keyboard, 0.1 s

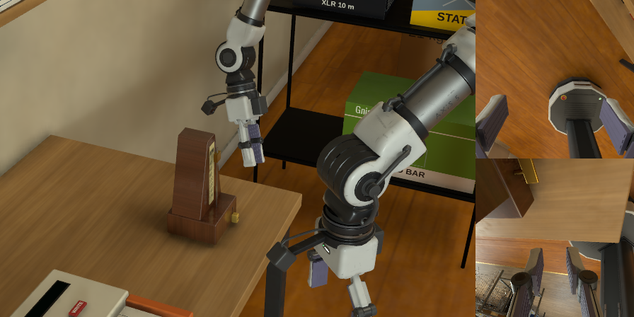R 56 890 1437, 20 89 -41, 51 27 82, 26. L 149 717 783, 0 100 0, -40 0 92, 96. Camera 1766, 1 53 85, 100 -2 0

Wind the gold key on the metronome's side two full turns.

R> a2 f6 w5 k4 e1 j2
